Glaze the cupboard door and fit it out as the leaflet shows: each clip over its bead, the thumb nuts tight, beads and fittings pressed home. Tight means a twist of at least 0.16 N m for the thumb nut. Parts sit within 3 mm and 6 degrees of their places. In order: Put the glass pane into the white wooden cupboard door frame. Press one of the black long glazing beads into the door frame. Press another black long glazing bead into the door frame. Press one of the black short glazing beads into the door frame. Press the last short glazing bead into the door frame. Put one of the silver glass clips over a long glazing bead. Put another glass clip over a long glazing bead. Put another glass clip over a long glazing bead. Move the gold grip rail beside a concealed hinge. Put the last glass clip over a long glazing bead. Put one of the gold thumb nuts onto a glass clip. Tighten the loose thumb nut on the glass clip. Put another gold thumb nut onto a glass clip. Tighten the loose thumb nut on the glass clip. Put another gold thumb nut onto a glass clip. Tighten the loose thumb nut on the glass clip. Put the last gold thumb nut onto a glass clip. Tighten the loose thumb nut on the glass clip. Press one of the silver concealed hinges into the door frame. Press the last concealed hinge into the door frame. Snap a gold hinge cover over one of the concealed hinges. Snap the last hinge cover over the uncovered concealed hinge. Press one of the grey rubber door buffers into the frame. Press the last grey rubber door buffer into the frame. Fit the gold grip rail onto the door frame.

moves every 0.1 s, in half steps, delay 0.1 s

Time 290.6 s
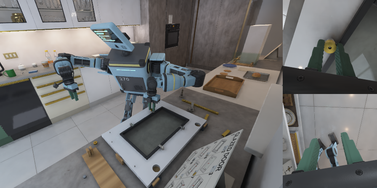C527 R370613459500600500416500554040e335553528 L513637447499600500577501436021e590581453

L500500500498608500500
L500500500498608500500
L500500500500606498500e498492496
L500500500500606498500
L500500500498606500500
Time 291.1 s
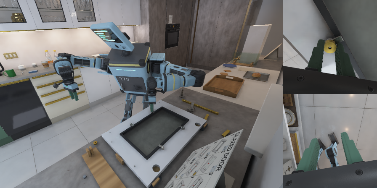C527 R370614459500600500416500554040e335552528 L513637447500600500488500401021e590581453

L500500500498608500500
L500500500500608500500
L500500500500606500500e500492500
L500500500500608500500
L500500500498608500500
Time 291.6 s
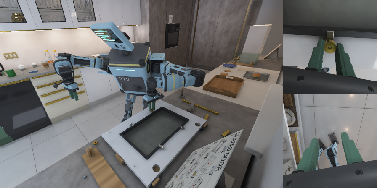C527 R370613459500600500416500554040e335552528 L513637447499600500410499456021e590580453

L500500500498606500500
L500500500500606500500
L500500500500608500500e500494498
L500500500498606500500e498492498
L500500500498596500500e500496500
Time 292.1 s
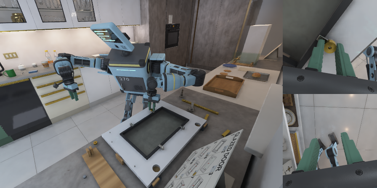C527 R370614459500600500416500554040e335553528 L513637447499600500414499551021e590580453

L500500500498582500500e498496500
L500500500500562498500
L500500500500540498500
L500500500500520500500
L500500500500506500510
